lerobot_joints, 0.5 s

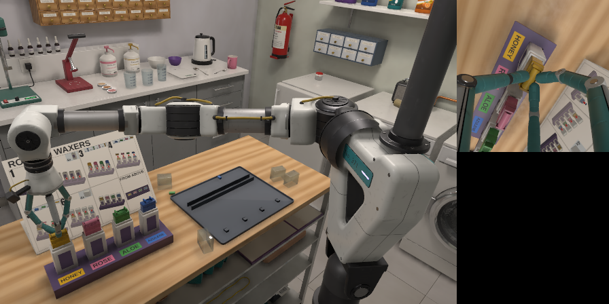R joints 82 19 -67 35 -112 95 -108, 734 -188 167, 0 -1 -100, 52 -86 1, 8, tips 0 -12 199, 8 6 197, -7 7 198. Torso joints 443. Base. Camera 395 517 811, -13 -86 -49, -99 11 6
{"j1.pos": 82.2, "j2.pos": 18.9, "j3.pos": -66.6, "j4.pos": 34.6, "j5.pos": -112.1, "j6.pos": 95.2, "j7.pos": -107.9, "grip.pos": 5, "thumb_x.pos": 0.0, "thumb_y.pos": -12.1, "thumb_z.pos": 198.8, "index_x.pos": 7.5, "index_y.pos": 6.5, "index_z.pos": 197.5, "middle_x.pos": -7.2, "middle_y.pos": 6.5, "middle_z.pos": 197.7, "t1.pos": 443.0, "forward.pos": 0.0, "left.pos": 0.0, "turn_left.pos": 0.0}

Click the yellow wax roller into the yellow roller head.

{"j1.pos": 82.3, "j2.pos": 19.1, "j3.pos": -66.6, "j4.pos": 34.8, "j5.pos": -112.1, "j6.pos": 95.4, "j7.pos": -107.9, "grip.pos": 0, "thumb_x.pos": 0.0, "thumb_y.pos": -6.0, "thumb_z.pos": 197.1, "index_x.pos": 5.5, "index_y.pos": 2.8, "index_z.pos": 196.6, "middle_x.pos": -5.0, "middle_y.pos": 2.9, "middle_z.pos": 196.7, "t1.pos": 443.0, "forward.pos": 0.1, "left.pos": -0.2, "turn_left.pos": 0.0}
